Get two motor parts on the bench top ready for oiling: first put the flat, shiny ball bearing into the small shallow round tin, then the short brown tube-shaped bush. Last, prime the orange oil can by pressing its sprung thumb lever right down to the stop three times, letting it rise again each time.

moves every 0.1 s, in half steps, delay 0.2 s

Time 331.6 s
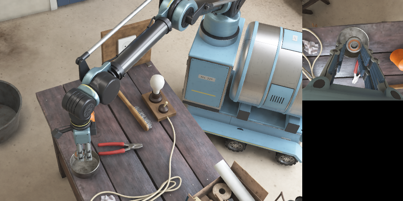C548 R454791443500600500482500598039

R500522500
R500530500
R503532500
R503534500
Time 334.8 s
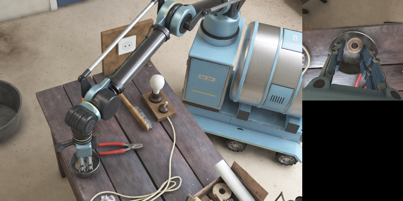C548 R454811443500600500482500598045

R500420500
R501408501
R504404504
R507408507
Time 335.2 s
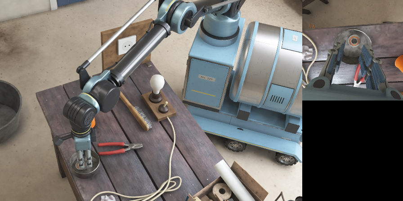C548 R453798443500600500482500598045

R513410515
R516410524
R516412535
R515418545500500500505
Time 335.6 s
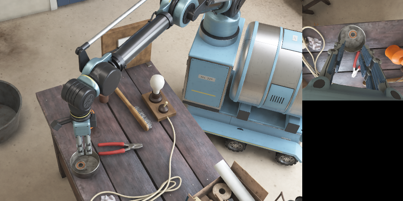C548 R454781444500600500482500598045

R515430559
R517444572
R517460583
R516474590
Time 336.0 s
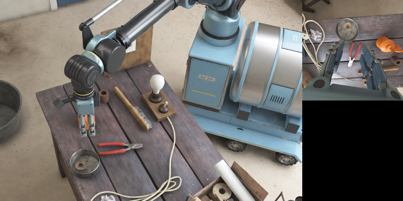C548 R457763453500600500482500598050

R516486593
R514492592501500499505
R511496592
R508498592
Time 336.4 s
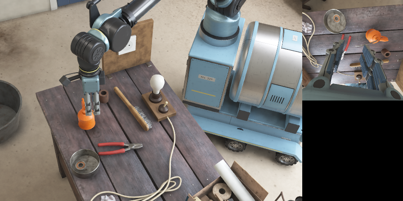C548 R460757472500600500482500598050

R508502592
R508508592
R510512590
R506518589501500501504
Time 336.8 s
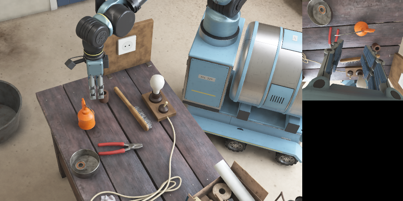C548 R461757491500600500482500598055

R503526586
R497536583
R494550578
R491562569501500499504
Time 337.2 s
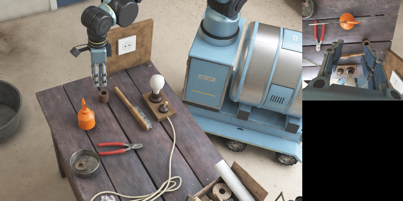C548 R462761507499600499482500598055

R492570557501500499497
R494574544
R498574525
R499570513
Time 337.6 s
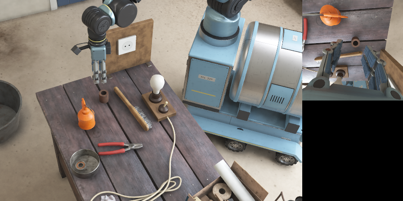C548 R460774524500600499482501598059

R501552501
R501532499
R501514499
hold
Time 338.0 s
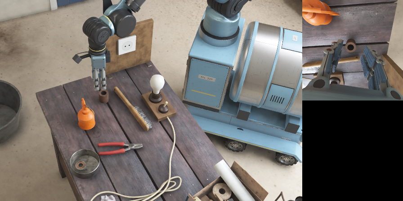C548 R460788527500600500482500598056

R501498499
hold
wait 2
R503502500
R503508500500500500503
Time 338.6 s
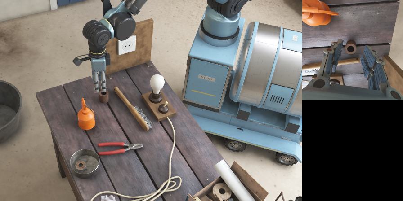C548 R460790527500600500482500598056

R503516500
R503524497500500500493
R503534497
R503540497501500501493
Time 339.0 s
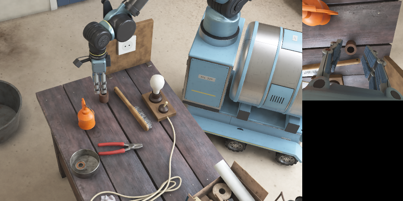C548 R460793527500600500482500598059

R501538499
R503532497
R501522499
R503514500
